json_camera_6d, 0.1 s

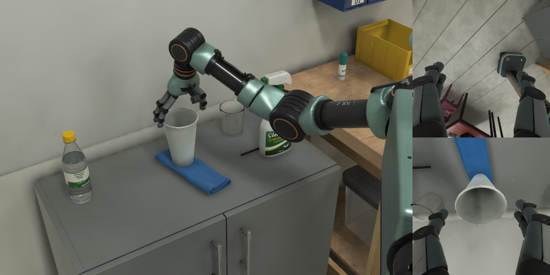R -70 -69 1494, -10 67 74, -86 31 -40, 122, tips 0 -70 145, 12 69 147, -12 69 147. L -128 345 421, 3 82 57, 26 -56 79, 126, tips 0 75 145, 12 -74 147, -12 -74 147. Camera 979, -3 -82 -57
{"right": {"position": [-0.070, -0.069, 1.494], "rotation": [0.494, 0.675, -0.548, -0.864, 0.308, -0.398], "gripper": 0.122, "thumb": [0.000, -0.070, 0.145], "index": [0.012, 0.069, 0.147], "middle": [-0.012, 0.069, 0.147]}, "left": {"position": [-0.128, 0.345, 0.421], "rotation": [-0.966, -0.119, 0.231, 0.257, -0.557, 0.790], "gripper": 0.126, "thumb": [0.000, 0.075, 0.145], "index": [0.012, -0.074, 0.147], "middle": [-0.012, -0.074, 0.147]}}

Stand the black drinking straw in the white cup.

{"right": {"position": [-0.070, -0.071, 1.492], "rotation": [0.494, 0.674, -0.549, -0.864, 0.310, -0.397], "gripper": 0.122, "thumb": [0.000, -0.070, 0.145], "index": [0.012, 0.068, 0.147], "middle": [-0.012, 0.069, 0.147]}, "left": {"position": [-0.128, 0.345, 0.421], "rotation": [-0.966, -0.120, 0.230, 0.257, -0.557, 0.790], "gripper": 0.126, "thumb": [0.000, 0.075, 0.145], "index": [0.012, -0.074, 0.147], "middle": [-0.012, -0.074, 0.147]}}
